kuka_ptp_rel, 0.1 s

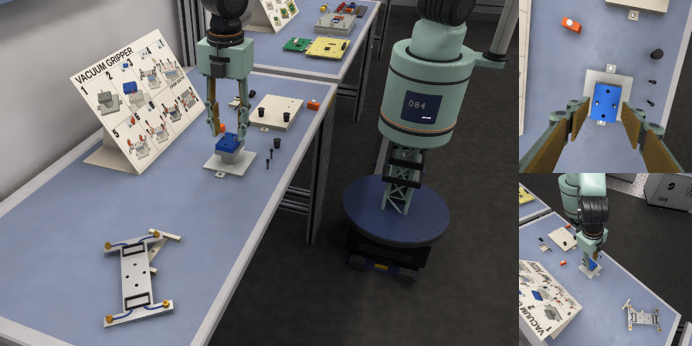R joints 34 45 89 0 45 -37, 743 -490 113, 1 -1 -100, -5 100 -1, 62. Torso joints 155. Base. Camera 1628 -59 682, -75 -29 -59, -36 93 0

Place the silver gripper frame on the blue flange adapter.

PTP_REL {A1 -1.01, A2 -0.09, A3 -1.09, A4 -1.54, A5 -0.12, A6 -5.08}
GRIP(28.6)
